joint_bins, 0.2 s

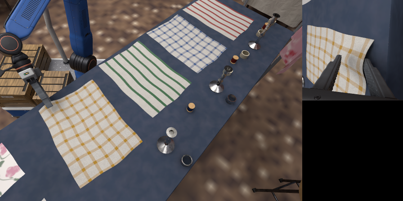R joints 113 -18 126 47 55 10, 248 -543 39, 40 -58 -71, -40 58 -71, 52. Camera 639 -957 791, 8 49 -87, 100 -4 7

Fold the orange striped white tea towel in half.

131 132 125 129 130 124 104
